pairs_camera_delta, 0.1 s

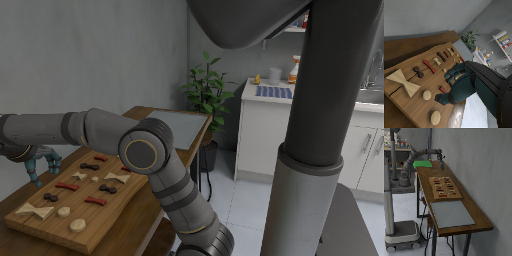R -385 128 672, -1 90 44, 21 -42 88, 44, tips 13 11 104, 20 67 105, 6 67 105. Base. Camera 580, 1 -90 -43

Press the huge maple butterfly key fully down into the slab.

done
